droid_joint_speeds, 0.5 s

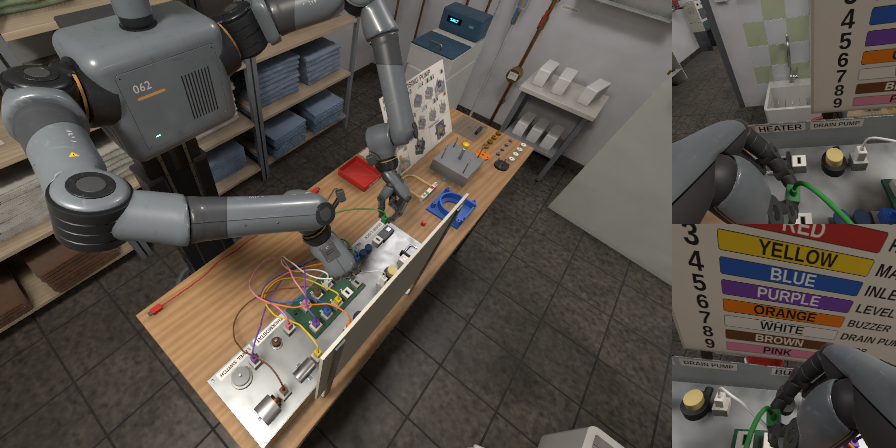R joints 86 33 -93 84 -125 53 -65, 587 81 157, 3 40 -91, 94 -32 -11, 2, tips 15 33 123, 25 58 125, 6 45 63, -14 43 56. L joints 105 75 -144 98 -118 3 -79, 552 296 134, 5 -46 -89, -94 -33 12, 1, tips 14 -34 122, 25 -58 124, 6 -45 63, -14 -43 57. Torso joints 798. Base. Camera 791 -278 858, -36 49 -79, 75 66 8

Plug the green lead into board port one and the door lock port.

[-0.33, -0.19, 0.03, -0.33, -0.32, -0.48, 0.25, 1.00, 0.002, -0.001, 0.000, 0.000, 0.000, 0.000, 0.000, 0.000, 0.000, 0.000, 0.000, 0.000, -0.55, -0.03, 0.40, -0.27, -0.36, -0.29, 0.37, 1.00, 0.002, 0.001, 0.001, 0.000, 0.000, 0.000, 0.000, 0.000, 0.000, 0.000, 0.000, 0.000, 0.000, 0.000, 0.000, 0.000]
